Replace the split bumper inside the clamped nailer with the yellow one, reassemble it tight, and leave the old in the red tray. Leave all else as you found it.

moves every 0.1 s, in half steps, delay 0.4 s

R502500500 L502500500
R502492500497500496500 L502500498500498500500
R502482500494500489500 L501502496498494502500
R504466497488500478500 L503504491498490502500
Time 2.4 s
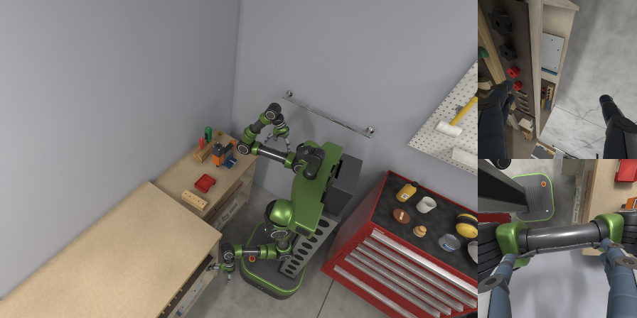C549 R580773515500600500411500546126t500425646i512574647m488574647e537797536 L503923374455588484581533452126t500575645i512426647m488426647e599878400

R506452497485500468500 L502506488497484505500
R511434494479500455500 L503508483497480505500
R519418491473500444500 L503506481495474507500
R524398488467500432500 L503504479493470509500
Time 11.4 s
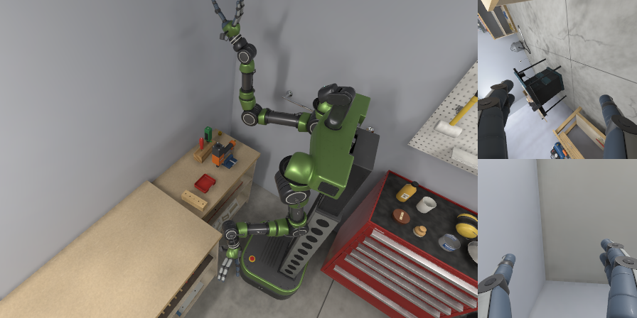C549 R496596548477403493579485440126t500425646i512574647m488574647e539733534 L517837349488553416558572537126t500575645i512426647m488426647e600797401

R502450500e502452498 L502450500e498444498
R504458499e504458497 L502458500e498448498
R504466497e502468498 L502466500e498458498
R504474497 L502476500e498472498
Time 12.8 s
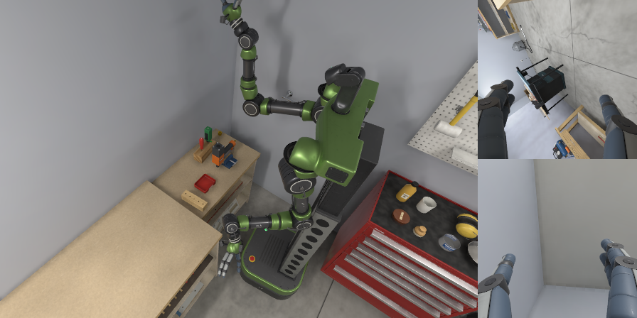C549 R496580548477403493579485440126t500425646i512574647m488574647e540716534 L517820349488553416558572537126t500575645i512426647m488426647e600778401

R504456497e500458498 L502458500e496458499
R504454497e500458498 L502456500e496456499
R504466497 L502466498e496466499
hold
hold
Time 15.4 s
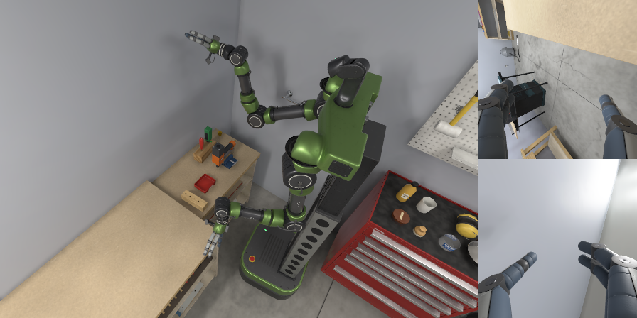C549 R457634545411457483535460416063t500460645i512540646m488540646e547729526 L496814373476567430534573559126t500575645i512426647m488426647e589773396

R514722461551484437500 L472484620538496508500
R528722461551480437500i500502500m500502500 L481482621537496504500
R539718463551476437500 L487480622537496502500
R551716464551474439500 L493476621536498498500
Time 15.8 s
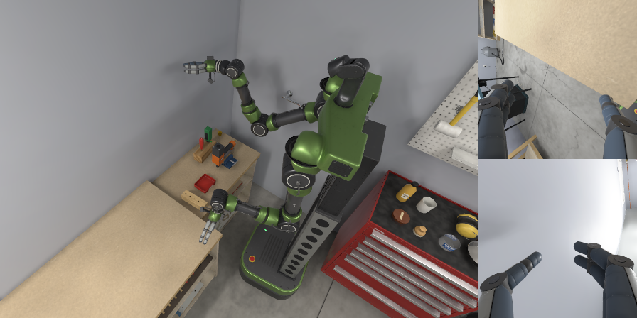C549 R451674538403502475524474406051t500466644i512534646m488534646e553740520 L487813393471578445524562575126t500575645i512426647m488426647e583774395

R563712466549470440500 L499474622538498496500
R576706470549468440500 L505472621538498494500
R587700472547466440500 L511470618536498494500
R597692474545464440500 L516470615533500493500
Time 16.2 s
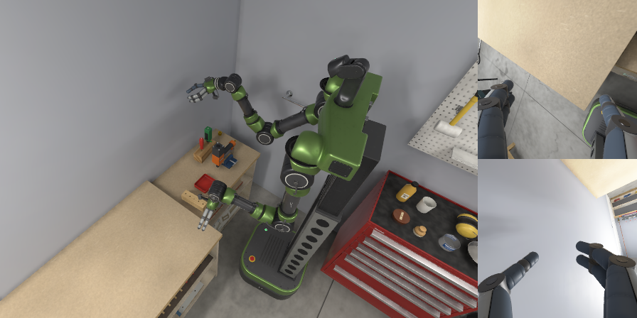C549 R455710532413541471528492404057t500462645i512536647m488536647e561750515 L483810413469587460521547586126t500575645i512426647m488426647e578774395

R606686477545462442500 L519468608533500491500
R614676480544458442500 L522470600529502489500
R619668483542456443500 L524470587526502488500
R621652485538456445500 L524472577522502488500
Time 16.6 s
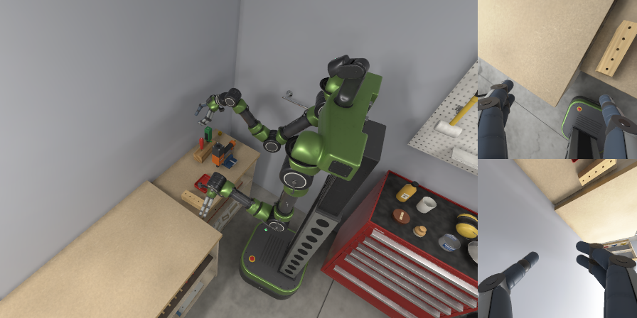C549 R465739528433570473541504409057t500462645i512537647m488537647e571759509 L483807430472593475520531593126t500575645i512426647m488426647e572774397

R616634490537458450500 L523476567521502491500
R604612492532462457500 L521480555517500491500
R590590494525468464500 L517482546513500494500
R570566497518476473500 L514486536509500494500
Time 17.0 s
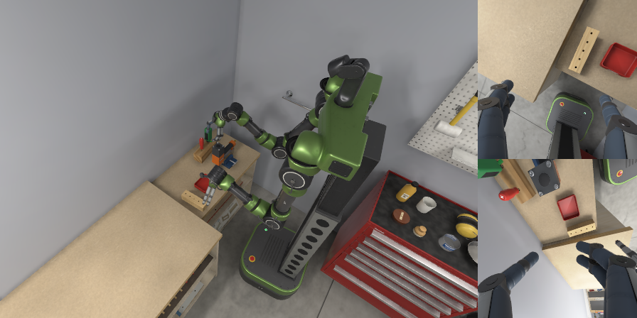C549 R485772525468593483564508424057t500462645i512537647m488537647e584766504 L486802448477597492522513597126t500575645i512426647m488426647e568774398

R552546498513482482500 L510488527508502497500
R530528499508490489500
hold
R506504499 L502498502502500500500
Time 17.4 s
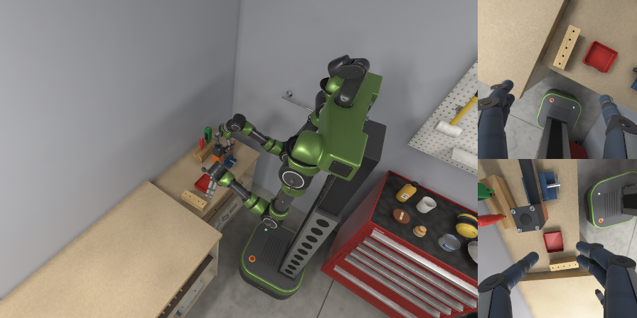C549 R500788524491599494578504438057t500462645i512537647m488537647e595771501 L489799456482598500523504597126t500575645i512426647m488426647e566774400

hold
hold
hold
hold
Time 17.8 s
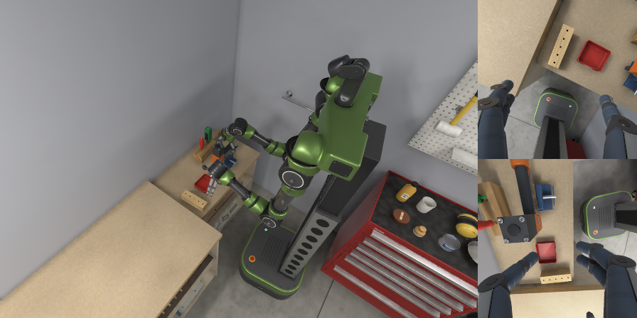C549 R506795524499600500583500444057t500462645i512537647m488537647e600772499 L490798460483598503524501597126t500575645i512426647m488426647e565774400

L504498499
hold
R500500502
L504498497
hold
R502498500
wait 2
B503498500
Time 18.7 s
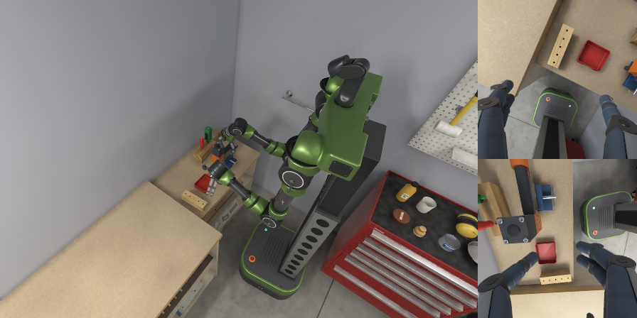C549 R506795524500600500583500444057t500462645i512537647m488537647e600772499 L490798460483598504523500597126t500575645i512426647m488426647e565774400

B510492499
B521482498
B532473498
B540467497
B546463496
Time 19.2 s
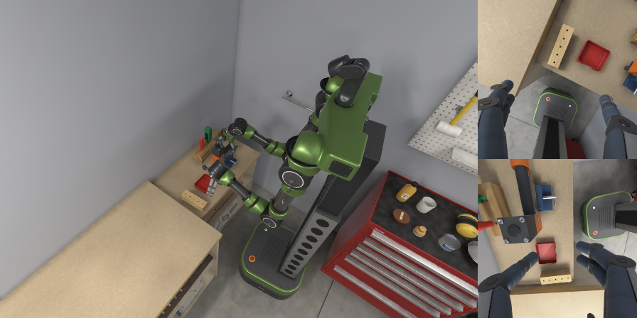C549 R506795524500600500583500444057t500462645i512537647m488537647e599772500 L490798460483598504523500597126t500575645i512426647m488426647e565774401

B548461496
B547461497
B542465497
B535471497
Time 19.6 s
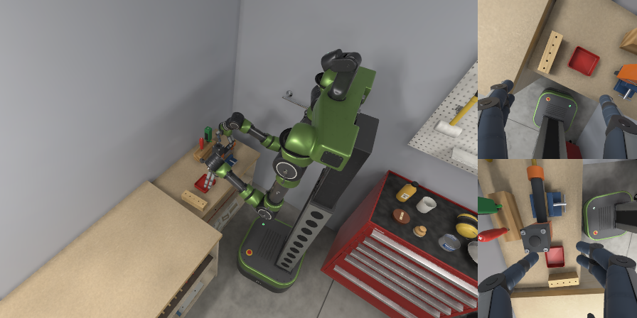C549 R501794539500600500583500444057t500462645i512537647m488537647e594772514 L485797474483598504524500597126t500575645i512426647m488426647e559774415

B525479498
B515487499
hold
hold
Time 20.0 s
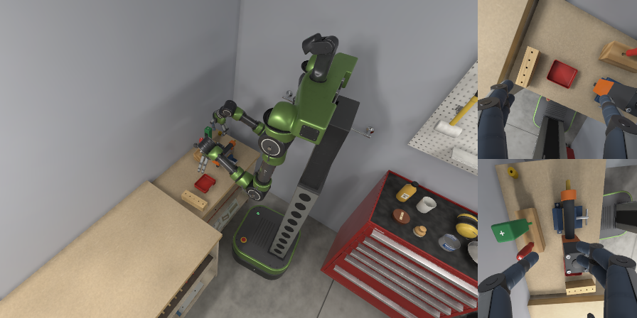C549 R491795565500600499582500443057t500462645i512537647m488537647e584772538 L474798501483599504525501597126t500575645i512426647m488426647e548774439

hold
hold
hold
hold
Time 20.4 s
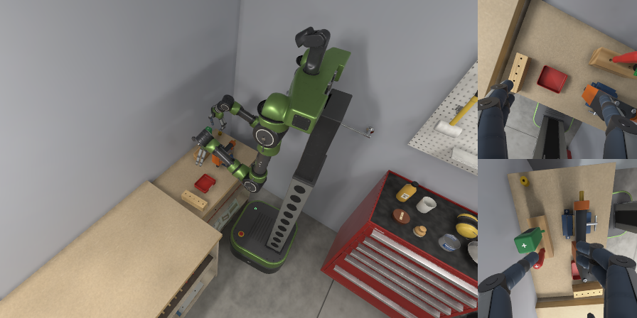C549 R488795575500600499582500443057t500462645i512537647m488537647e581772547 L471798510483599504526501597126t500575645i512426647m488426647e545774448

hold
L504498499
hold
hold
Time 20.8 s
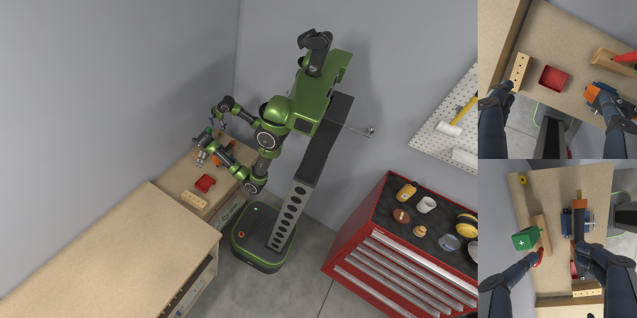C549 R488795573500600500582500443057t500462645i512537647m488537647e581772547 L471798509483598504525500597126t500575645i512426647m488426647e545774448

hold
hold
hold
R484500513 Lt500493500i500507500m500507500
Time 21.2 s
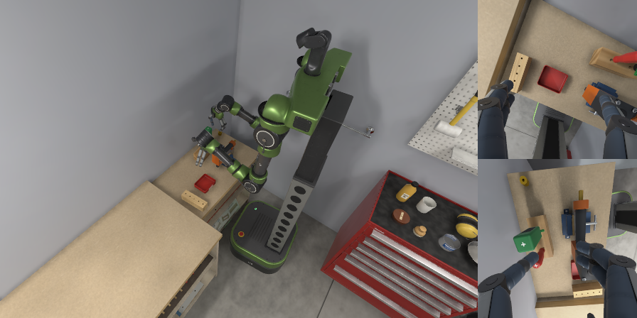C549 R488795574500600500582500443057t500462645i512537647m488537647e581772547 L471798509483598504525500597126t500575645i512426647m488426647e545774448

R466502528 Lt500488500i500512500m500512500
R438506546 Lt500488500i500511500m500511500
R422512559 Lt500489500i500511500m500511500
R428526556 Lt500489500i500511500m500511500
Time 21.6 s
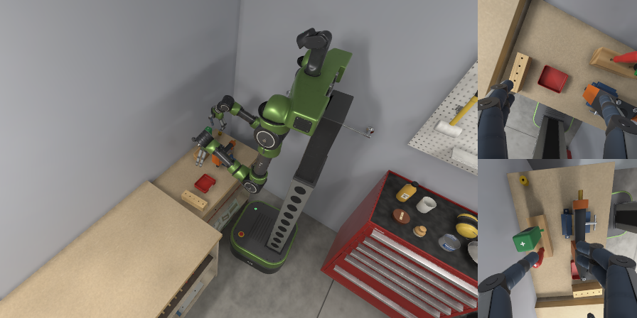C549 R488795573500600500582500443057t500462645i512537647m488537647e581772547 L471798509483599504525500597126t500575645i512426647m488426647e545774448

R446538543 Lt500489500i500511500m500511500
R472540525 Lt500489500i500511500m500511500
R488532512 Lt500498500i500502500m500502500
R498520502 Lt500492500i500506500m500506500
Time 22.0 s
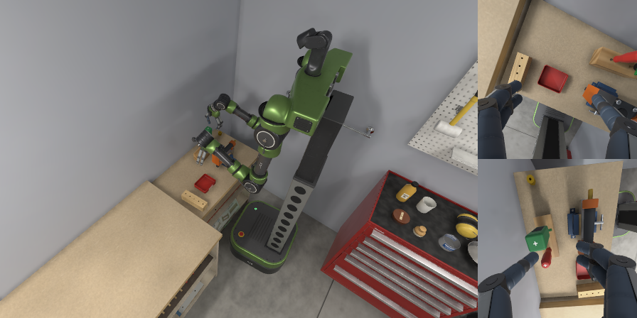C549 R480796579500600500582500443057t500462645i512537647m488537647e573770549 L471798509483598504525500597105t500561646i512439647m488439647e545774448

Lt500499500i500501500m500501500
Lt500493500i500506500m500506500
R500502500 Lt500500499i500501500m500501500
Lt500495500i500504500m500504500
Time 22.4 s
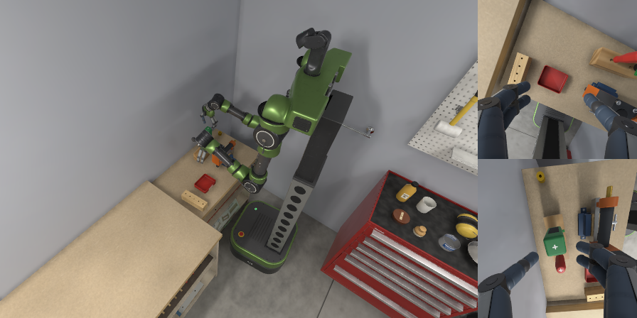C549 R473802585500600500582500443057t500462645i512537647m488537647e568768552 L471798509483599504525500597081t500550646i512451647m488451647e545774448

Lt500502500i500499500m500499500
hold
hold
R500520498
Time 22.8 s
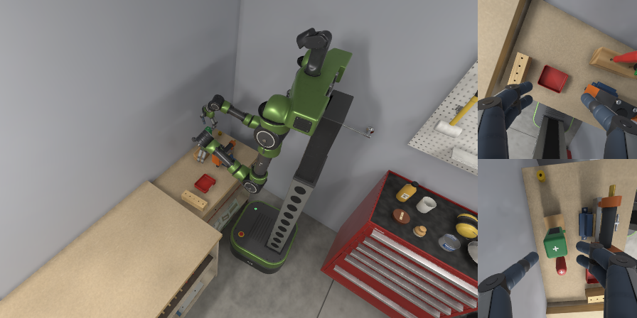C549 R473803585500600500582500443057t500462645i512537647m488537647e568768552 L471798509483598504525500597073t500545646i512455647m488455647e545774448

R498544498502500500500
R498574498
R498592500
R502600500
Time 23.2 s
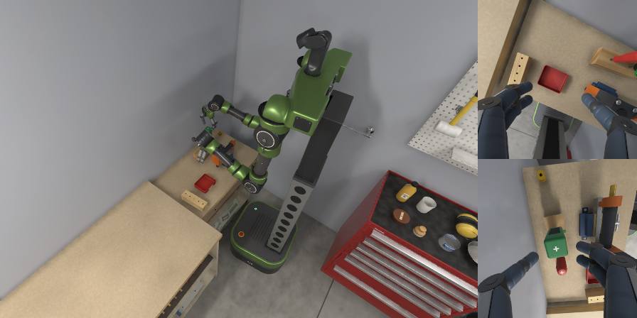C549 R473803585500600500582500443057t500462645i512537647m488537647e568768552 L471798509483598504525500597075t500547646i512454647m488454647e545774448

R502598500500500500500t500504500i500496500m500496500
R504582499t500505500i500495500m500495500
R502562500i500495500m500495500
R502542500t500505500i500495500m500495500
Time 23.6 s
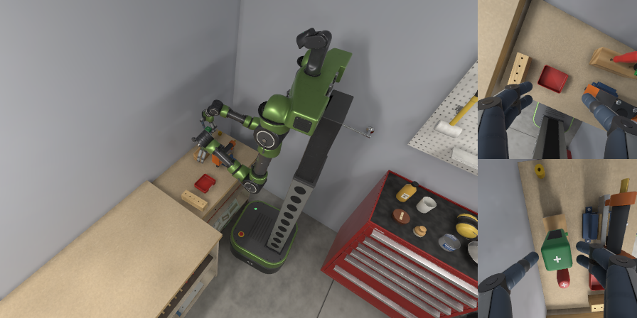C549 R472815585500600500582500443057t500462645i512537647m488537647e569768551 L471798509483598504525500597076t500547646i512454647m488454647e545774448

R502526500t500505500i500495500m500495500
R502516500i500495500m500495500
R502508500t500505500i500495500m500495500
Rt500499500i500495500m500499500
